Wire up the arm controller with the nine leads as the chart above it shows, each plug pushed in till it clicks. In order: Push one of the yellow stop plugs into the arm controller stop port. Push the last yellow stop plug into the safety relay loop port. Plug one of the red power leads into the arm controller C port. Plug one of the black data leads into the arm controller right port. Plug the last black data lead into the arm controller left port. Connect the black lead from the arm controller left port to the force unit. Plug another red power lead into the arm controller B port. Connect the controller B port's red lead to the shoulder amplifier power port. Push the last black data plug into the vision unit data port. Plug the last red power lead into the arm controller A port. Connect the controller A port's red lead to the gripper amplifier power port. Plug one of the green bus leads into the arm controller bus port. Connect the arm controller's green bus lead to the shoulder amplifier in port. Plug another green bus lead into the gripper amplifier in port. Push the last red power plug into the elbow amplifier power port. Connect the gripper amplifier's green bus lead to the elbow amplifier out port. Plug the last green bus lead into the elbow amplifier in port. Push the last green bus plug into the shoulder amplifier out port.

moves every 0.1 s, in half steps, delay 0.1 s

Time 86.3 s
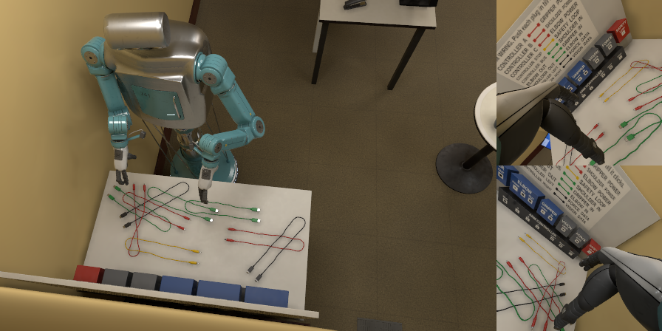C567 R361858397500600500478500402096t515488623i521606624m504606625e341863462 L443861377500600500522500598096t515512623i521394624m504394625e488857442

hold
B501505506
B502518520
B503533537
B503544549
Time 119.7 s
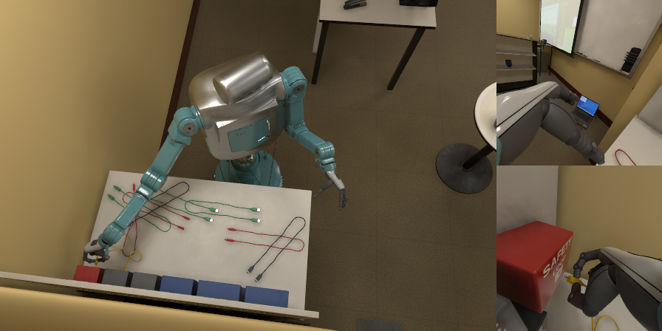C567 R318910312491588454402500519000t519535607i527554608m507545563e381880394 L570897371463558427411500546096t515512623i521394624m504394625e539911471

hold
R495502496
R491504495
R491504495
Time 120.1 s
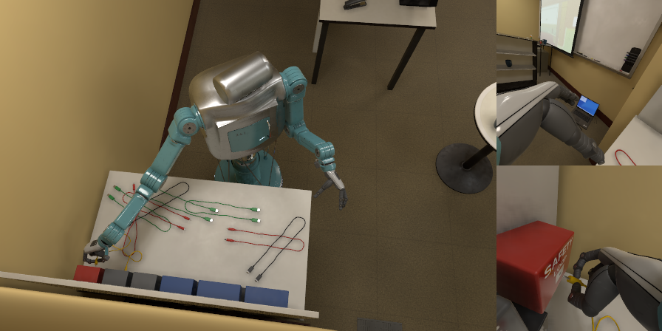C567 R317910312491588454402500519000t519535607i527554608m507545563e381879393 L570896371463558427411500546096t515512623i521394624m504394625e539911471

R497500495
R499500496t503510494i494490493
R499500496
R499498496
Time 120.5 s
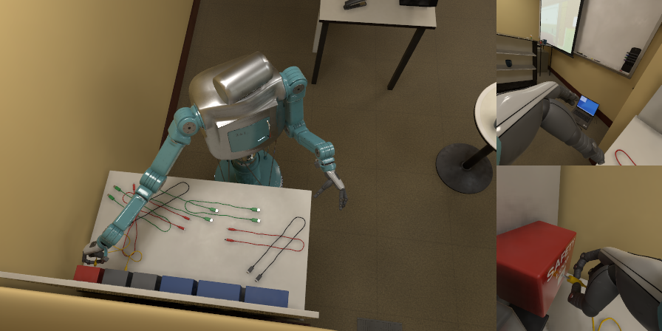C567 R316911311491588454402500519000t519535607i525554608m507545563e381878392 L570897371463558427411500546096t515512623i521394624m504394625e539911471

R501494496
R505488497t503511494
R508484501500498500500t504513493i498487491
R506488500t504515492i498486490
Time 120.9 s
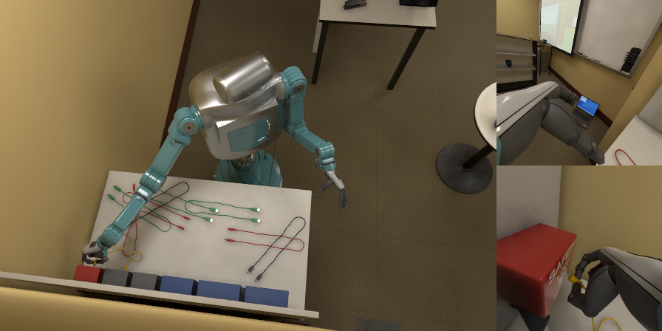C567 R317908311491588454402500518000t519535606i523555608m507545563e381878393 L570896371463558427411500546096t515512623i521394624m504394625e539911471

Rt504517491i500484489
R501500498t503519489
Rt502521488
Rt502520488
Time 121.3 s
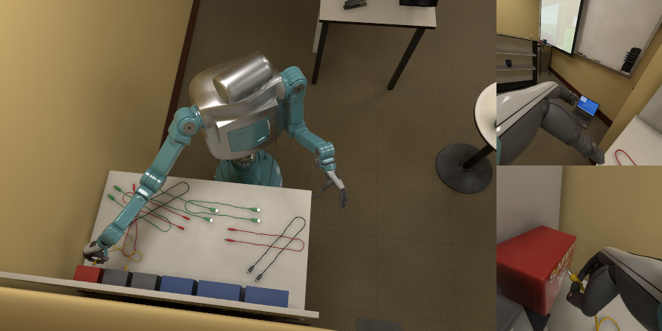C567 R318908311491588454402500518000t521535606i519555608m507545563e381879393 L570896371462558427411500546096t515512623i521394624m504394625e539911471

R498502499i504483489
R494510498i504483488
R491518501
R494514504t501518489i504484489
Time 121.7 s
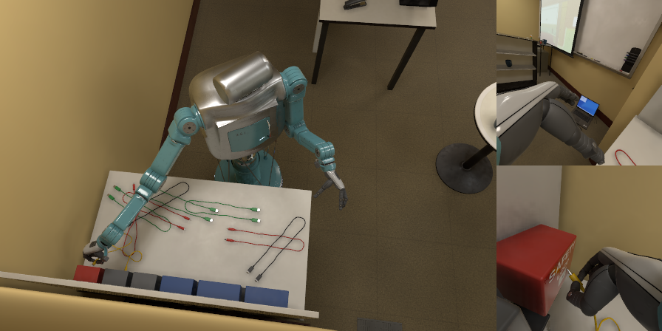C567 R317910311491588454402500518000t522535606i519555608m507545563e380878393 L570896371462558427411500546096t515512623i521394624m504394625e539911471

R497506508t500516491i503486491
Rt500512494i502489494m500500499
Rt500509495i502492495
Rt499509495
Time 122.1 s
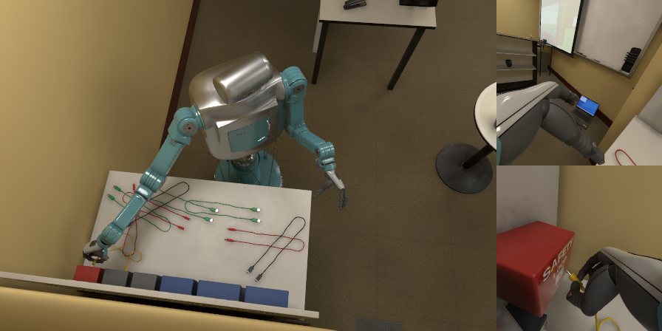C567 R316910312492588454402500518000t521535607i521555609m507545562e380879394 L570896371463558427411500546096t515512623i521394624m504394625e539911471

Ri500491494
hold
hold
hold
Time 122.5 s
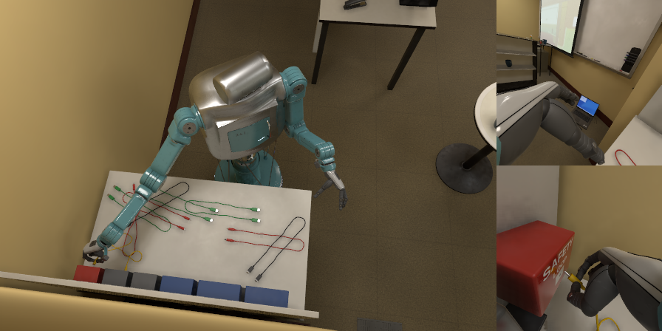C567 R316910312492588454402500518000t520535606i521555608m507545562e380879394 L570896371463558427411500546096t515512623i521394624m504394625e539911471

R514494503500494500500
R525488506500490500500
R520490504500492500500
R507496498
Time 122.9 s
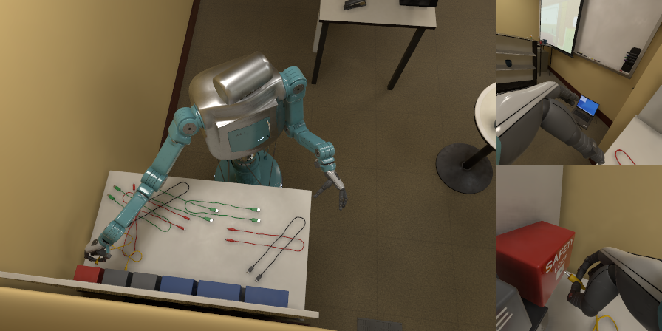C567 R320909313494588453401500513000t520535606i521555608m507545562e381882396 L570896371462558427411500546096t515512623i521394624m504394625e539911471

hold
hold
hold
R498500499500502500500
R497500495
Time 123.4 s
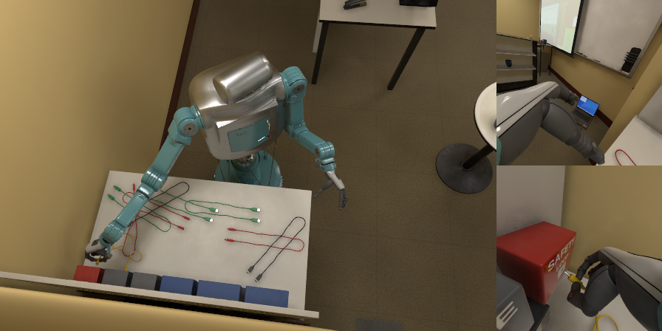C567 R320909312494588453401500513000t520535606i521555608m507545562e381882395 L570896371463558427411500546096t515512623i521394624m504394625e539911471

R498500493500502500500
R497500495
R499498496
R499496497
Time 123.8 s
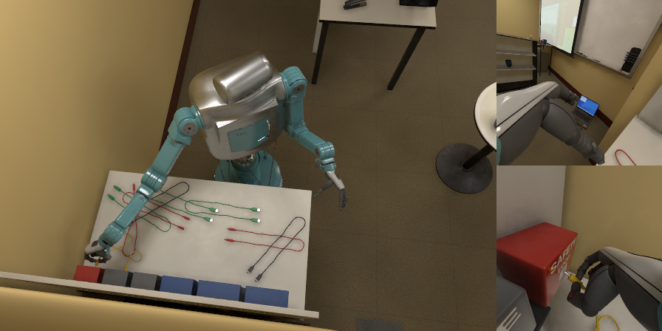C567 R319909311493588454401500514000t520535606i521555608m507545562e381880394 L570897371463558427411500546096t515512623i521394624m504394625e539911471

R501492498
R501488498
hold
Rt502511494i500488492m500500501
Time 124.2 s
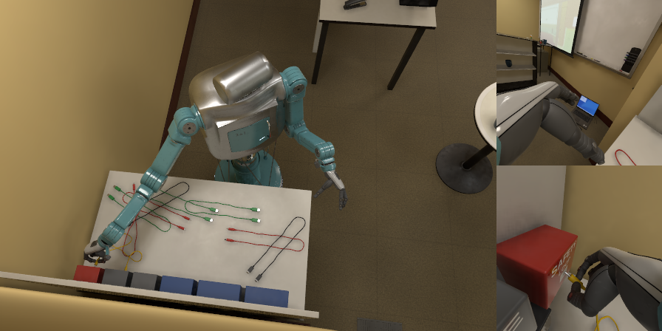C567 R319907311493588454401500515000t520535606i521555608m507545562e381880394 L570896371462558427411500546096t515512623i521394624m504394625e539911471

Rt502511495i500489493
R500500500t502509496i500490494
Ri501491495
hold
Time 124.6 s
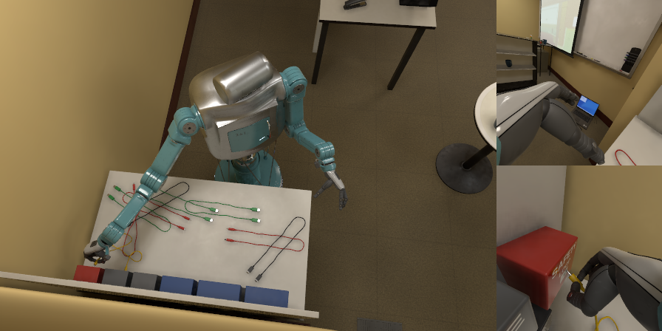C567 R319907311493588454401500514000t521535607i519555608m507545563e381880394 L570896371463558427411500546096t515512623i521394624m504394625e539911471

hold
R500508500
R501514503
R502512507
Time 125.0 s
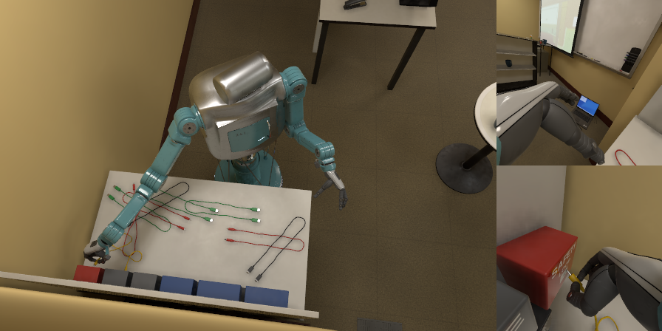C567 R319908311493588453401500514000t521535607i519555608m507545563e381880394 L570896371463558427411500546096t515512623i521394624m504394625e539911471

R501504509
R499500508
Rt499510495
R500500500
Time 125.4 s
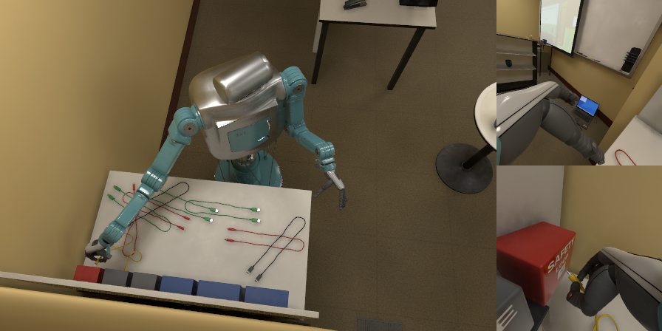C567 R320909312493588454401500514000t521535607i519555608m507545563e381882395 L570896371462558427411500546096t515512623i521394624m504394625e539911471

hold
hold
hold
hold
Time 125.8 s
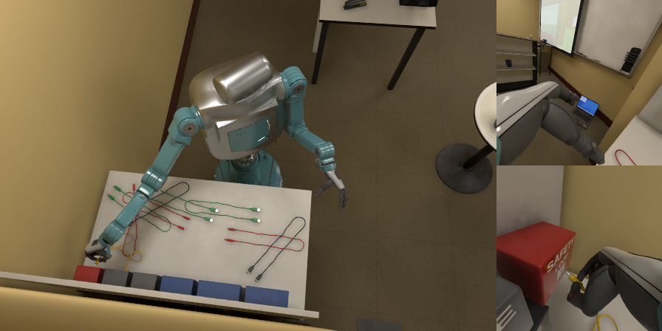C567 R320909312493588454401500514000t520535607i519555608m507545563e381882395 L570896371463558427411500546096t515512623i521394624m504394625e539911471

hold
R501498496500494500500
R502498494500490500500
R499498496500492500500
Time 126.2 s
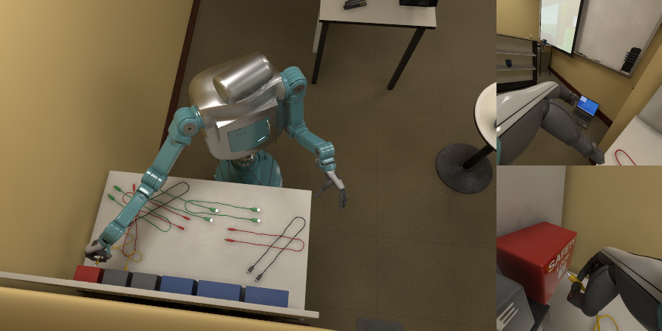C567 R320909312495588453401500512000t520535607i519555608m507545563e381882395 L570897371463558427411500546096t515512623i521394624m504394625e539911471

hold
R501500498
R501500496
R499500496
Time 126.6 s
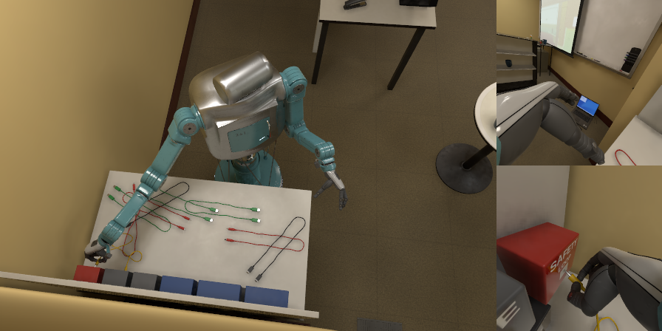C567 R320908311496588453400500509000t520535607i519555608m507545563e380881395 L570897371463558427411500546096t515512623i521394624m504394625e539911471

R497498497
R497494497
R499490497
R498492499
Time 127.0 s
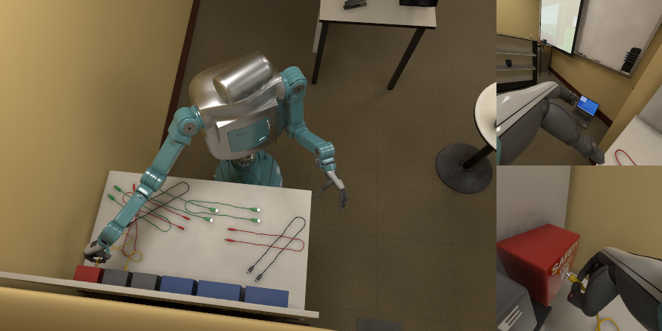C567 R320907311496588453400500509000t520535607i518555609m507545563e380880395 L570896371462558427411500546096t515512623i521394624m504394625e539911471

Rt500510495i502490493
Rt501512494i503488492
Rt501514493i503486490
R499498497t501516491i504484488
